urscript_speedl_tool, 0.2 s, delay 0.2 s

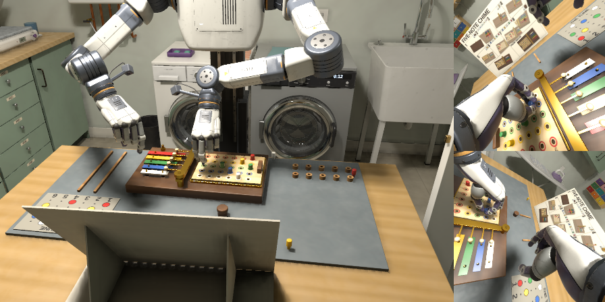R -260 468 895, 1 100 0, 78 0 -63, 30, tips 15 16 124, 15 77 125, 6 44 74, -10 40 66, -22 39 59. L -82 546 965, 0 100 0, 14 0 99, 3, tips 15 -36 124, 24 -52 125, 6 -56 125, -10 -42 57, -22 -42 51. Base. Camera 1490, -1 48 88, 100 2 0

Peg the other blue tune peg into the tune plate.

speedl(in_tool([0.000, 0.000, 0.000, 0.00, 0.00, 0.00]), a=5) # right
rq_move(177) # right
set_thumb([0.000, 0.000, 0.000]) # right
set_index([0.000, 0.000, 0.000]) # right
set_middle([0.000, 0.000, 0.000]) # right
set_ring([0.000, 0.000, 0.000]) # right
set_little([0.000, 0.000, 0.000]) # right
speedl(in_tool([0.008, -0.004, 0.010, 0.00, 0.00, 0.00]), a=5) # left
rq_move(255) # left
set_thumb([0.000, 0.000, 0.000]) # left
set_index([0.000, 0.000, 0.000]) # left
set_middle([0.000, 0.000, 0.000]) # left
set_ring([0.000, 0.000, 0.000]) # left
set_little([0.000, 0.000, 0.000]) # left
set_base([0.000, 0.000, 0.00])
